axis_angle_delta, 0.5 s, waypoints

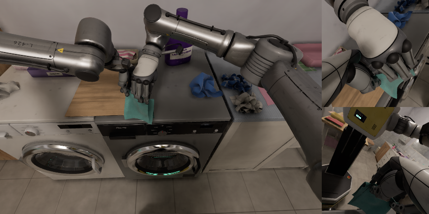R 526 54 143, -21 9 -97, -90 38 23, 0, tips 18 46 133, 25 61 135, 7 60 135, -11 55 131. L 556 126 145, -22 8 -97, -90 38 23, 0, tips 18 -46 132, 26 -62 135, 6 -60 134, -11 -56 131. Base. Head 0 49. Camera 135 1 548, 66 0 -76, 0 -100 0

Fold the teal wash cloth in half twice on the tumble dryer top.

right position: -1.7 -1.6 -0.5; rotation: 0.01 0.11 0.99 15.3; thumb: 0.1 1.5 -0.6; index: -0.2 -1.1 -0.4; middle: 0.0 -0.6 -0.3; ring: 0.0 0.0 0.0
left position: -3.7 -1.0 -0.4; rotation: 0.05 0.15 0.99 15.1; thumb: 0.1 -1.4 -0.5; index: -0.3 1.2 -0.4; middle: 0.0 0.5 -0.1; ring: 0.0 0.0 0.0
base: 0.0 0.0 0.0
